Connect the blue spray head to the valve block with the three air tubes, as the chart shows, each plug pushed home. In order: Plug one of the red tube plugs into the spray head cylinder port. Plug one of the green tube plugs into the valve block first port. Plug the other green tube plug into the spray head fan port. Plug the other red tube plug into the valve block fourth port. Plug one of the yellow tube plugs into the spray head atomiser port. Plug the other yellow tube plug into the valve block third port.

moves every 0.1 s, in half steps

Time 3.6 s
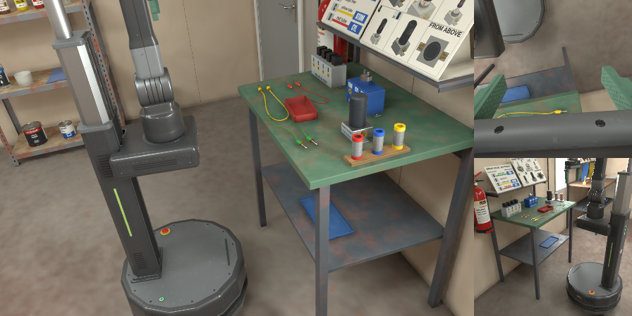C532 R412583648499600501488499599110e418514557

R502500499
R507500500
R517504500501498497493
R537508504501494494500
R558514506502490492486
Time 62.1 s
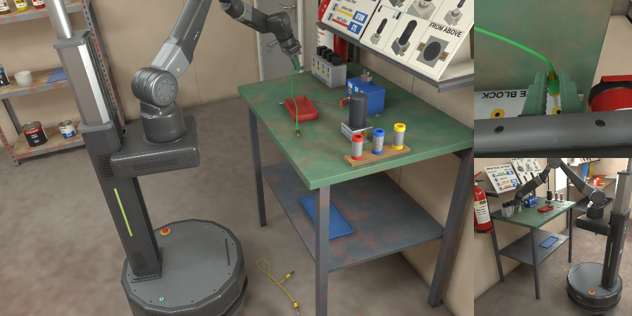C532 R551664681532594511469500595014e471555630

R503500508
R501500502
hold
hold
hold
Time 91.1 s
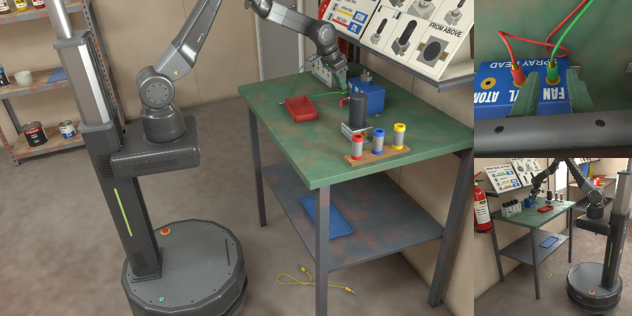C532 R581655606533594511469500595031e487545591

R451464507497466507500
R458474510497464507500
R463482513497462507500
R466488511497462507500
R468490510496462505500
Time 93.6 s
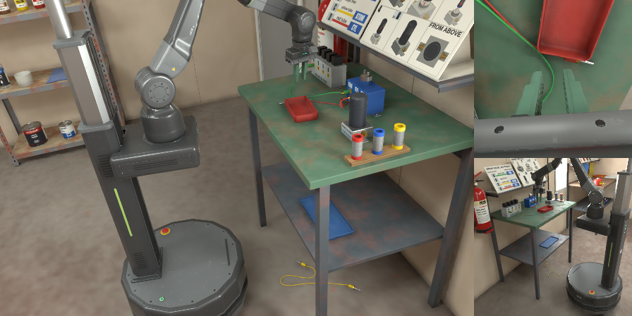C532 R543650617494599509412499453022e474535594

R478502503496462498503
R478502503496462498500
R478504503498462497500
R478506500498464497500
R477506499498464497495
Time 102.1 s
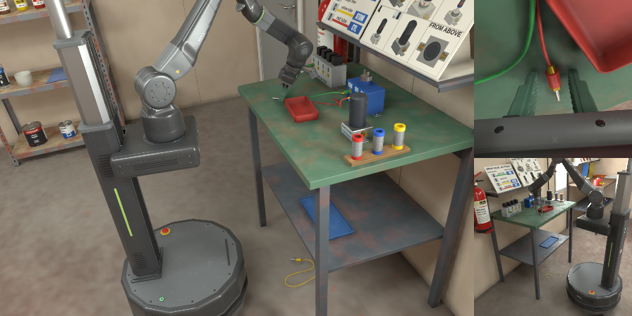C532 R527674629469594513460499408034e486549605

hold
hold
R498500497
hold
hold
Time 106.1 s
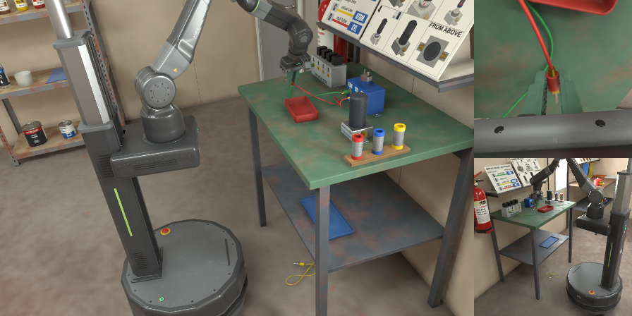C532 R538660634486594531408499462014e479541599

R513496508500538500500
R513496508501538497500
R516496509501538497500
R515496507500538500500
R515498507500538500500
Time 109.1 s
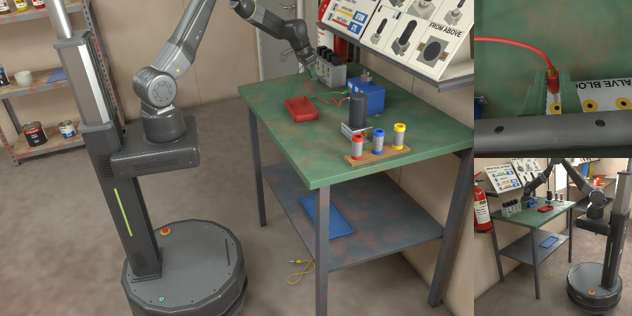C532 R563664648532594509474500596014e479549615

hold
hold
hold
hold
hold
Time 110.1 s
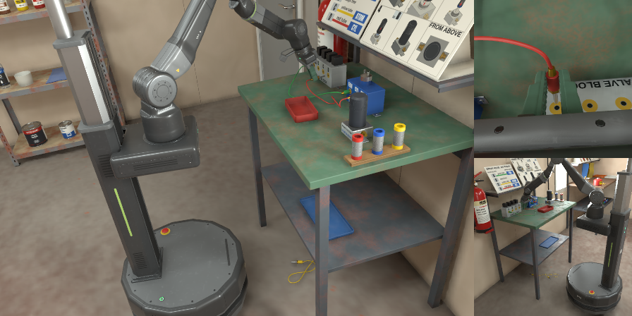C532 R564664648532594509474500596014e480549615

R513498501
R513498501
R514498503
R511498502
R506498501
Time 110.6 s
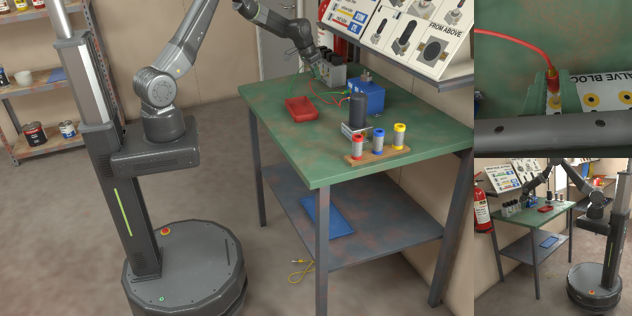C532 R567664649532594509474500596014e482551615

hold
hold
hold
R504498499
R511498502
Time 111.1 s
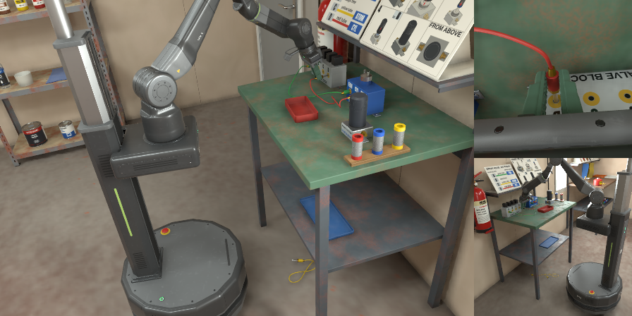C532 R568664649532594509474500596014e482552615

R514498503
R514496503
R515498504
R517498503502500499500
R517498503
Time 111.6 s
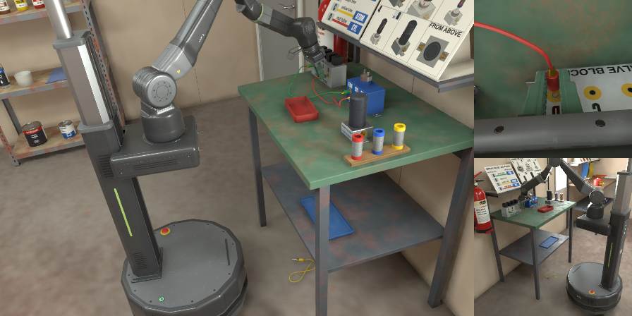C532 R571664650531595509474500596014e484554616

R519498504
R522498504
R521498505
hold
hold
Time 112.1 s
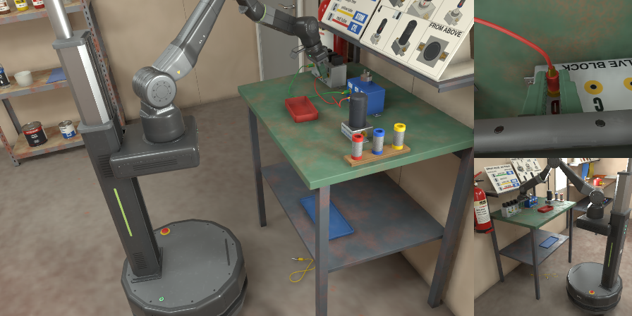C532 R574664651531595509474500596014e486556616

R504498499
R501498497
R498498497
R495498496
hold
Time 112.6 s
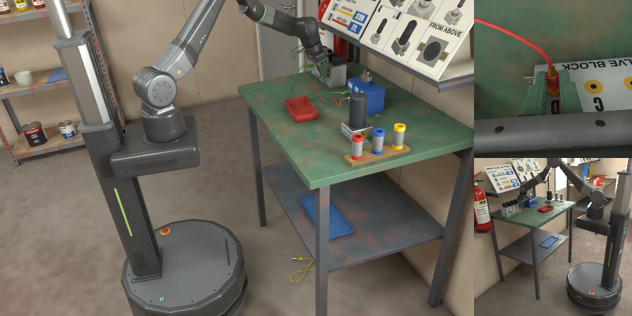C532 R574664651532594509473499596014e485555616

hold
hold
hold
hold
hold
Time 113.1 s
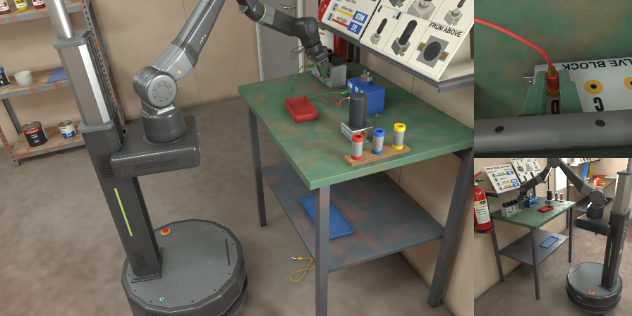C532 R574664651532594509473499596014e485555616

hold
hold
hold
hold
hold
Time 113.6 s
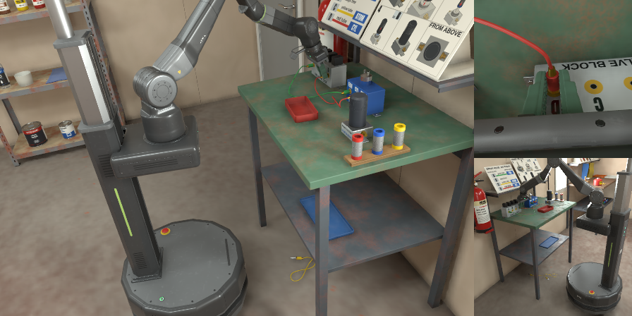C532 R574664651532594509473499596014e485555616

hold
hold
hold
hold
hold
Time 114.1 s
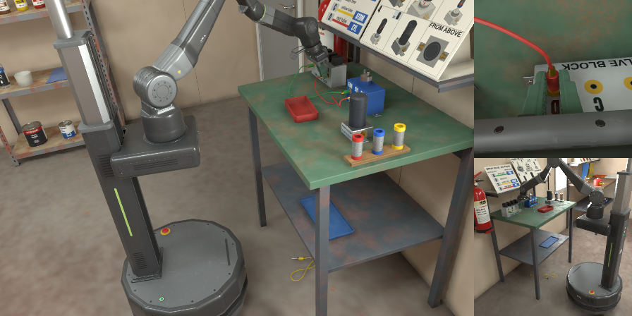C532 R574664651532594509473499596014e485555616

hold
hold
hold
hold
hold
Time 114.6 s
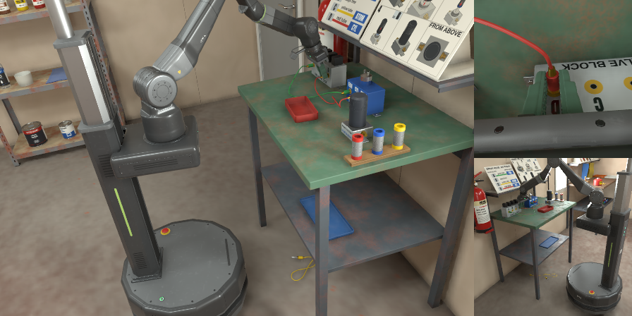C532 R574664651532594509473499596014e485555616

hold
hold
hold
hold
hold
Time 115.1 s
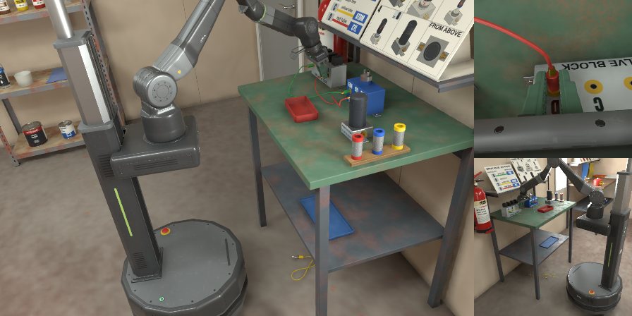C532 R574664651532594509473499596014e485555616

R495498496500500500517
hold
hold
hold
hold
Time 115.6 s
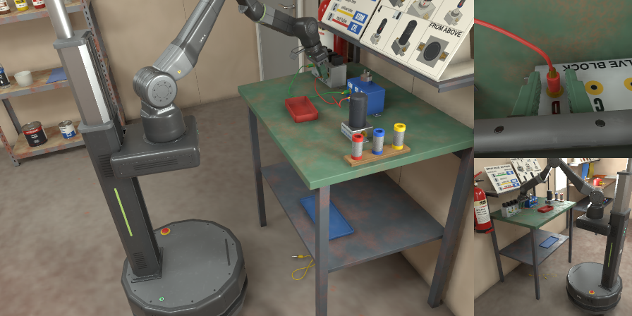C532 R574664651532594509473499596031e485555616

hold
R497496499
R493486497
R488472496
R477452492499500503500
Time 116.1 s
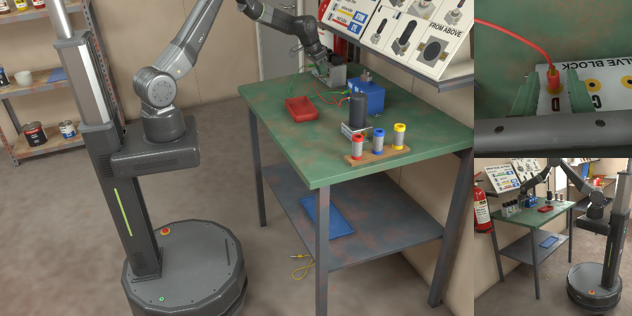C532 R572661650532594509473499596031e483553615

R464436486499500506506
R445428473498500508500
R431428460496500512517
R423436451495500518500
R416452446495500521510
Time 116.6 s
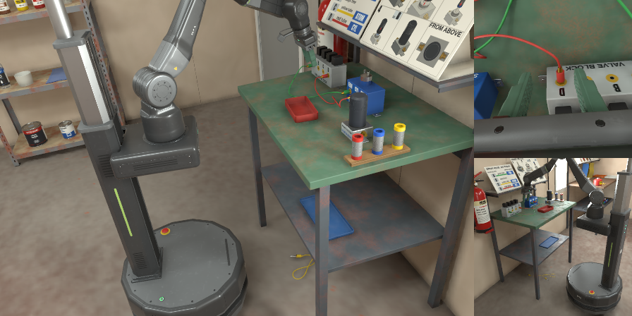C532 R558644643523597507473499596048e472539607

R409470442495500521500
R403482441494500519510
R403488441494500519500
R401492442494500519510
R403494441494500519500
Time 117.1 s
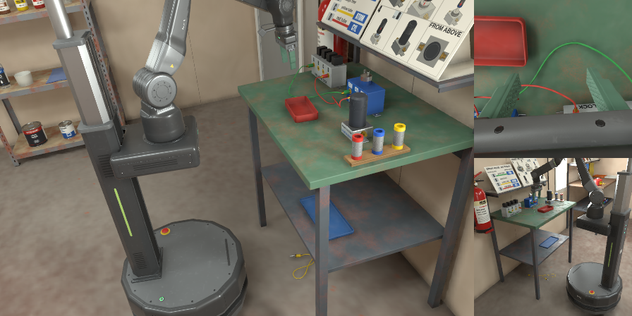C532 R533639628507600503473499596077e459528597

R400494440494500519509
R400496440495500518500
R400496440495500518510
R401498442495500518500
R404498442494500516508
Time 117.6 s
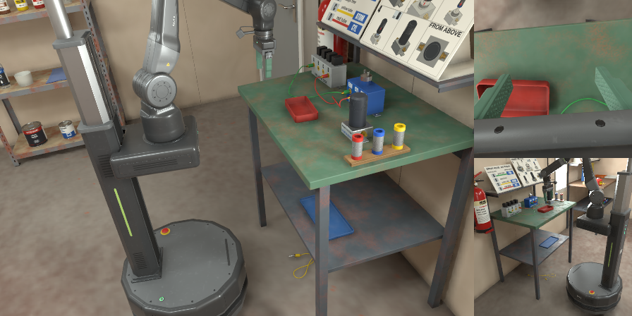C532 R507638613491600498474499596096e446520588

R411498445496502515500
R419496449497500514504
R434498458498500511500
R448500468497500507500
R466500480496500505500
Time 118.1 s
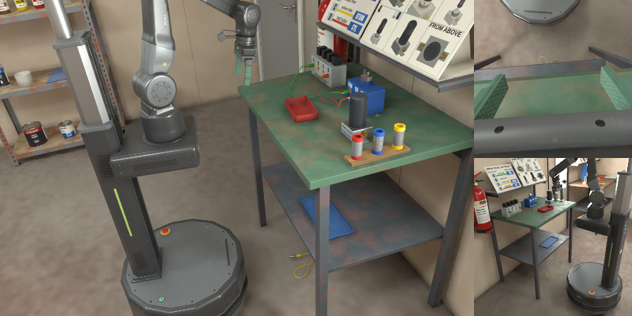C532 R488638601481598496474499597108e436516580

R479498488498500504500
R491500494
hold
hold
hold
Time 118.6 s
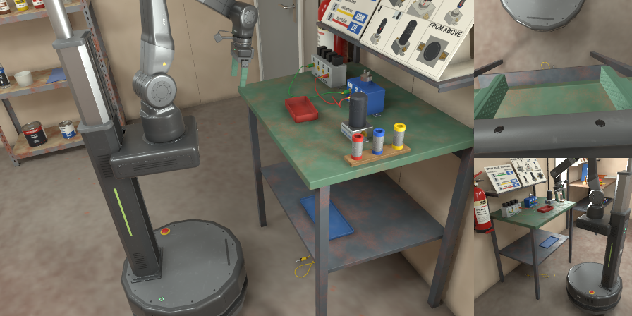C532 R485638600479598495474499597108e434516579

hold
hold
B497500500
B488500500
B474500500
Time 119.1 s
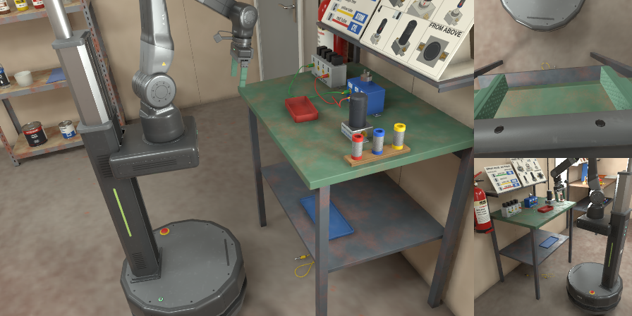C532 R484638599479598495474499597108e433516579

B460500500
B450500500
B443500500
B439500500
B437500500
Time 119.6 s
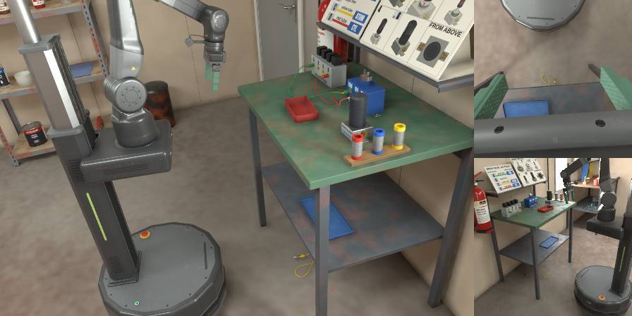C532 R457638596479598495474500597108e406516576

B439500500
B445500501
B454500501
B466500500
B479500500
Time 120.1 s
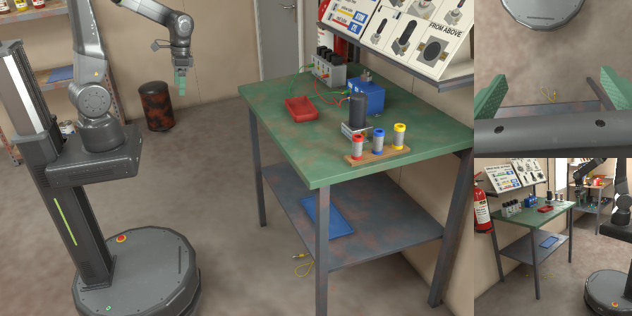C532 R429637593480598495474500597108e379516573

B491500500
hold
hold
hold
hold
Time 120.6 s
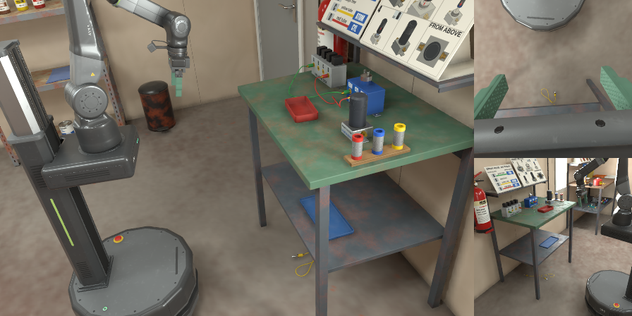C532 R428638593479598495474500597108e377516573

hold
R499502498
R499508498e500510500
R500516500e500518500
R500522500e499526498
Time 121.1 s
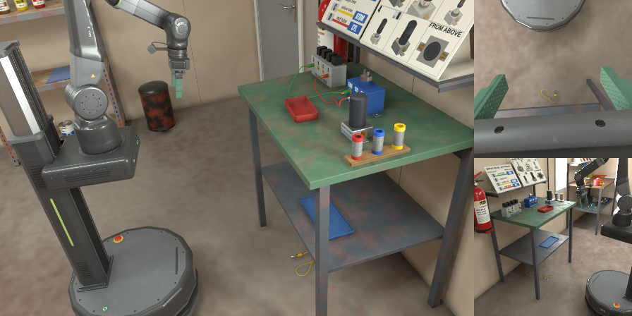C532 R428640593479598495474500597108e377518573

R499528498e499530498
R499534498e499536498
R500540500e500540500
R500546500e504544502
R499552498e506544505
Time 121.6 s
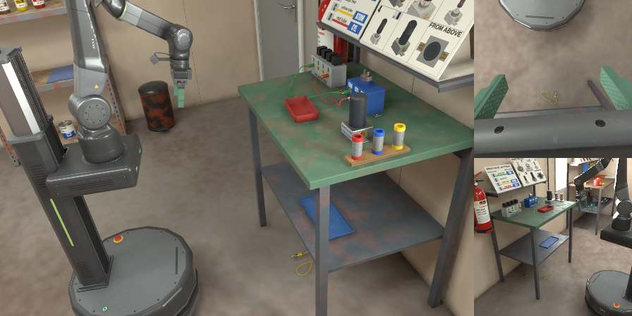C532 R428650593479598495474500597108e377528573

R499552498e506544505
R499544498e501542502
R499538498e497540499
R499538498e499540498
R500540500e500542500
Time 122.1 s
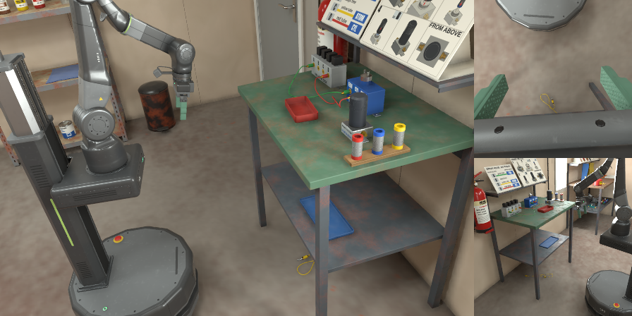C532 R428662593479598495474500597108e378539573

R500542500e500542500
R500542500e500542500
R499540498e499542498
R499542498e500542500
R499540498e500542500
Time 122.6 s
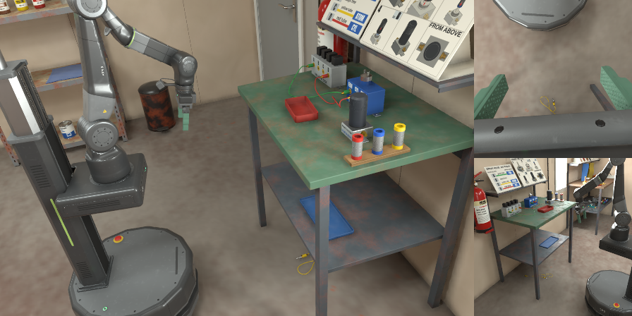C532 R428673593479598495474500597108e378550573

R500540500e499542498
R500542500e500544500
R500542500e500544500
R499544498e500542500
R499542498e500542500
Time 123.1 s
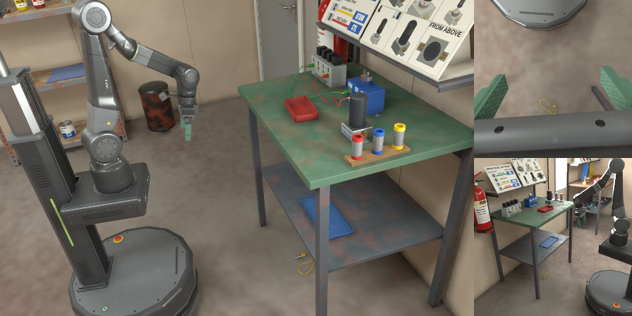C532 R428685593479598495474500597108e378562574

R499540498e500542500
R500538500e499542498
R500542500e500542500
R500542500e500542500
R499540498e500542500
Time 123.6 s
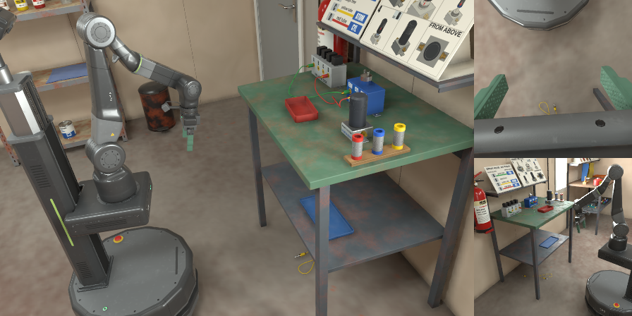C532 R428696593479598495474500597108e378573574

R499538498e499540498
R499538498e499540498
R500542500e500542500
R500544500e501544502
R500544500e501544502
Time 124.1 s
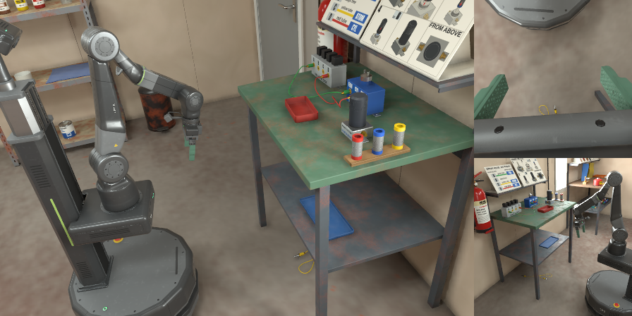C532 R428707593479598495474500597108e378584574

R499542498e500542500
R499542498e500542500
R500540500e499542498
R500542500e500542500
R500542500e500542500
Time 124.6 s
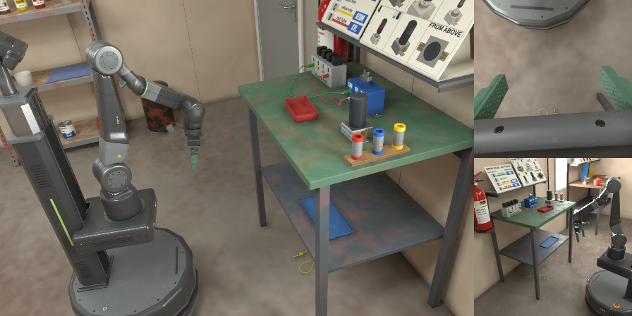C532 R428719593479598495474500597108e378596574

R499540498e499542498
R499540498e499542498
R500540500e499542498
R498542501e500542500
R498540501e499542498
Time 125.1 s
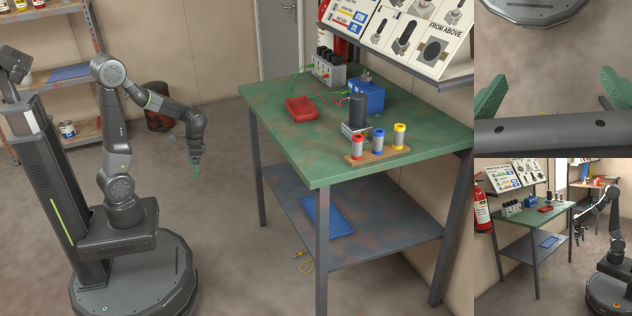C532 R428730593479598495474500597108e378607573

R499536498e495540496
R499530498e491540494
R500522500e495530496
R500516500
Re501508502
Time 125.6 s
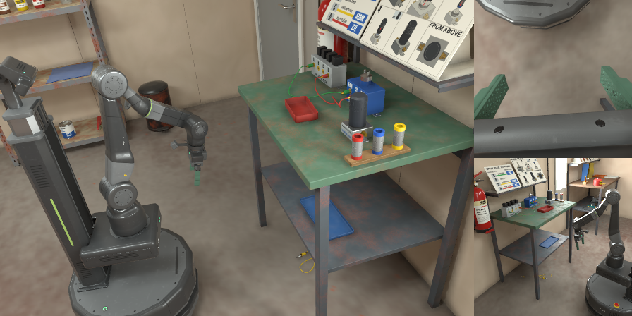C532 R428737593479598495474500597108e377615573

hold
hold
hold
R500502500
hold
